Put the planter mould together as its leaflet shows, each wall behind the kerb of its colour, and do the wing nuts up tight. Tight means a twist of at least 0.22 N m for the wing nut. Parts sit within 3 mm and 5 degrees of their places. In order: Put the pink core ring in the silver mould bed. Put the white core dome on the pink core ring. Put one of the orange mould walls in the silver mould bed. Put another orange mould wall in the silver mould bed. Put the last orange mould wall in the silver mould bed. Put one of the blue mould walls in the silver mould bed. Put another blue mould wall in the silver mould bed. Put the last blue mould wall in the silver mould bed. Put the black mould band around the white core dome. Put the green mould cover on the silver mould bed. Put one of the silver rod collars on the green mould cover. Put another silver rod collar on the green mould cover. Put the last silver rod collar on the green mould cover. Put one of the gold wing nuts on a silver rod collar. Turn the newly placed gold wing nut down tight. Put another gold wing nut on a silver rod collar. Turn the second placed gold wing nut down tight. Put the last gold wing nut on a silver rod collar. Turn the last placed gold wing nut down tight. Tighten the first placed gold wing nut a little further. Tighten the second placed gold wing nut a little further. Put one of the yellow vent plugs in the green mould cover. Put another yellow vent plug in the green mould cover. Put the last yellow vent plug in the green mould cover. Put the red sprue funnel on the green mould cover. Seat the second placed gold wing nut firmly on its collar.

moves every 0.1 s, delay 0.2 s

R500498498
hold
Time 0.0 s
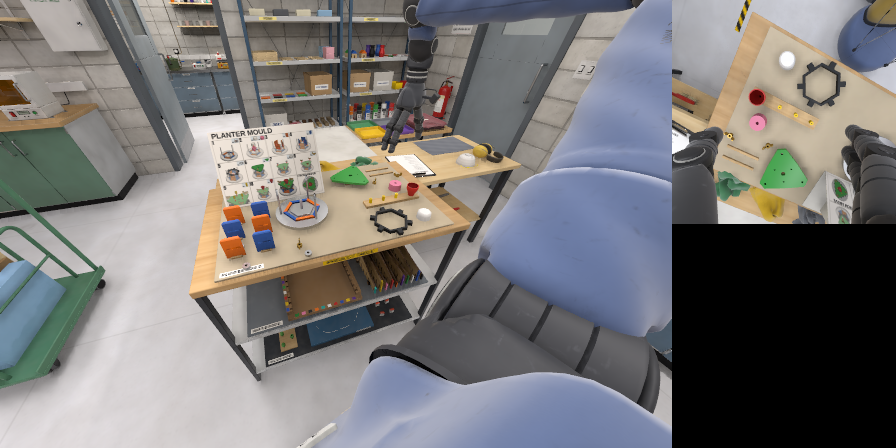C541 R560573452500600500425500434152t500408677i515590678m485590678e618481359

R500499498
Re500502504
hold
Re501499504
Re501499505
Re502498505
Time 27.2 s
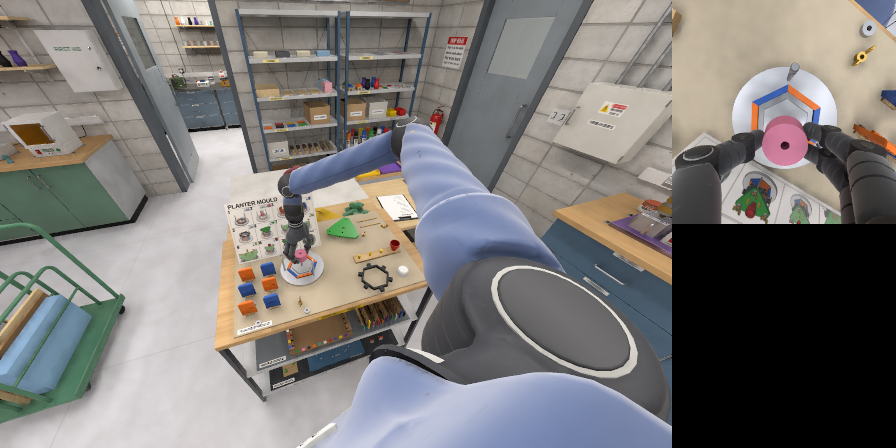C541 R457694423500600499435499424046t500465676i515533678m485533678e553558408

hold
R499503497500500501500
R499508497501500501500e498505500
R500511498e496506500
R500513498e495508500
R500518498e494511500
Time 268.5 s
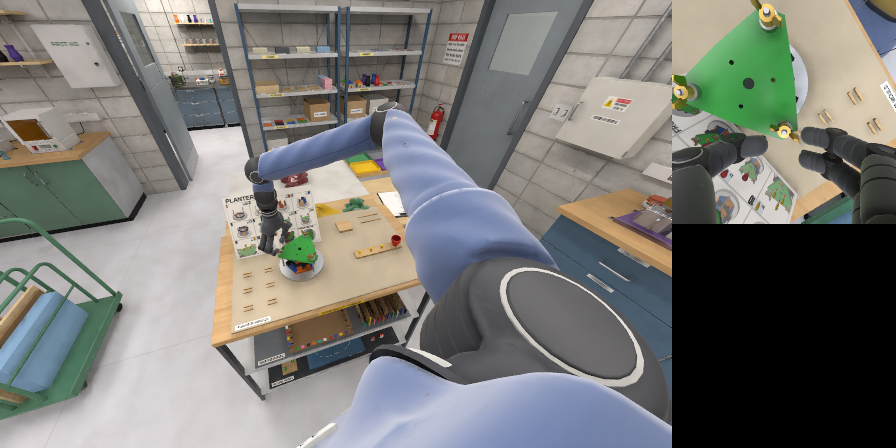C541 R436676417500600501461501408036t500470659i515528660m485529660e536550409

R501508498
R501503498
hold
hold
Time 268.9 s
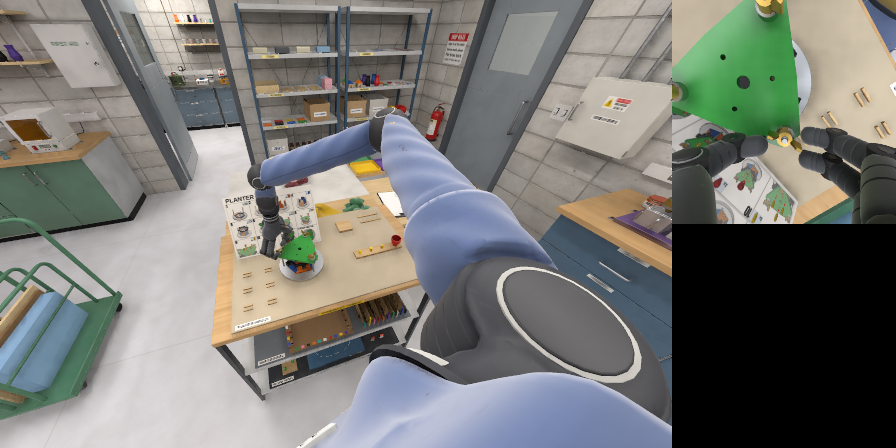C541 R436681417499600501461500408036t500470659i515528660m485529660e536553409

hold
Rt500505500i500496500m500496500
Rt500506500i500495500m500495500
Ri500495500m500495500
Rt500503500i500495500m500495500
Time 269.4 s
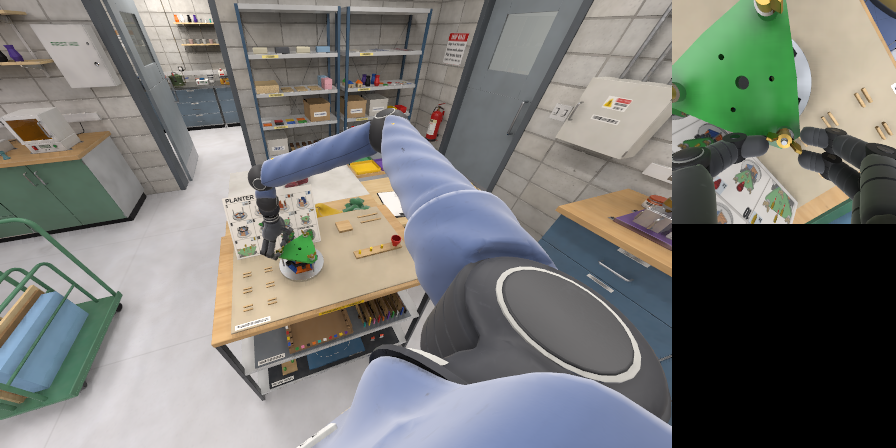C541 R436681417499600501461500408029t500474659i515525660m485526660e536552409

Rt500502500i500495500m500495500
Rt500502499i500495500m500495500
Rt500503499i500495500m500495500
Rt500504500i500495500m500495500
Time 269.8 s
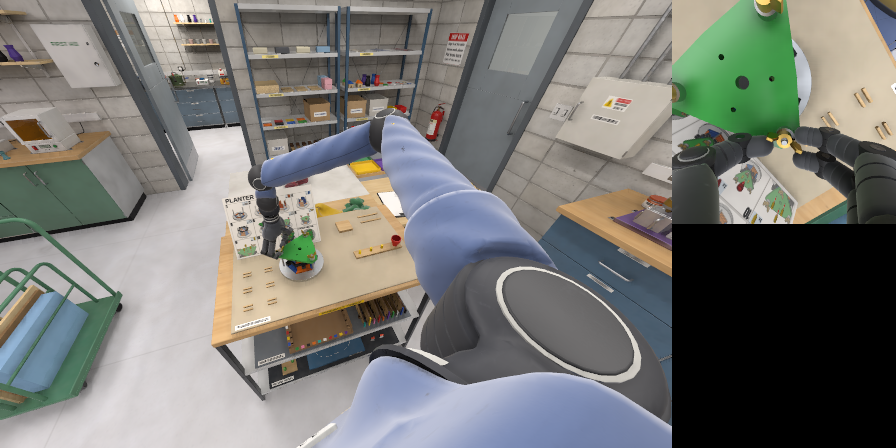C541 R436681417499600501461500408020t500477659i515520660m485520660e536552409

Rt500504500i500495500m500495500
Rt500504500i500495500m500495500
Rt500504500i500501500m500495500
Rt500505499m500495500
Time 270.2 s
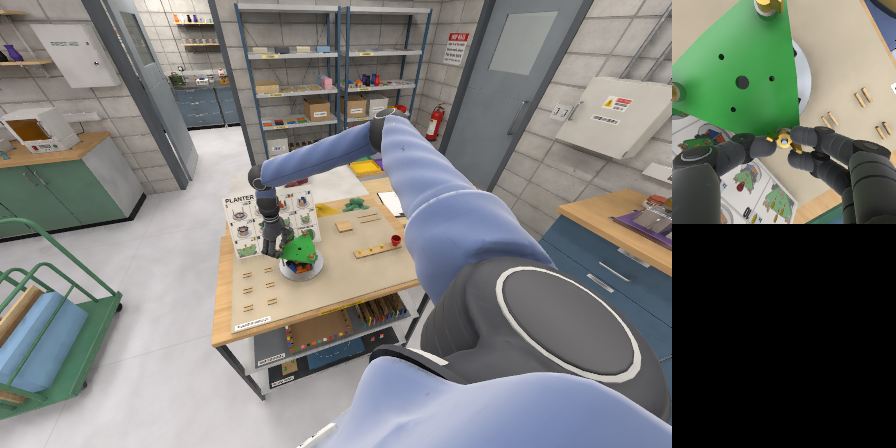C541 R436681417499600501461500408012t500480659i515515661m485514660e536552409

Rt500505499i500501499m500495500
Rt500501499i500499499m500501500
Rt500504497i500495498m500498498
R500499498500503500500t500508494i500491496m500495496
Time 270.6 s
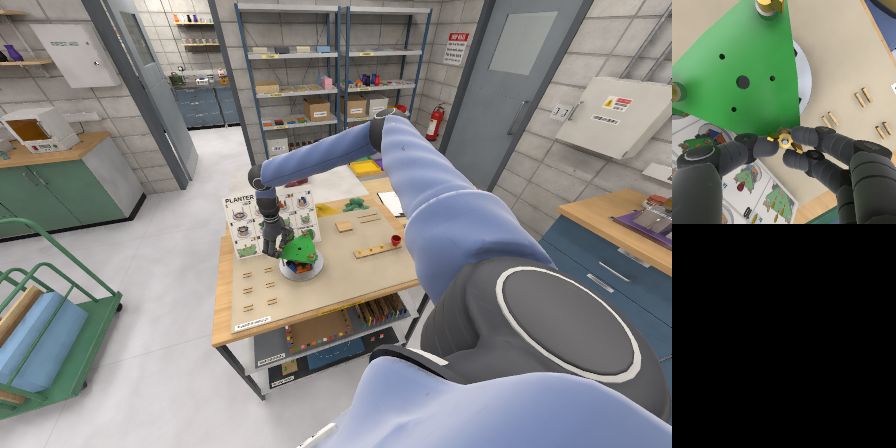C541 R436681417499600501461500408008t500483659i515517660m485510660e536552409

R500499499500518500500t500512493i500489495m500492495
R501498500500533500500e501508500
R502498500500540500500t500512494i500488495m500496499
R503499499501539500500i500487494m500497500
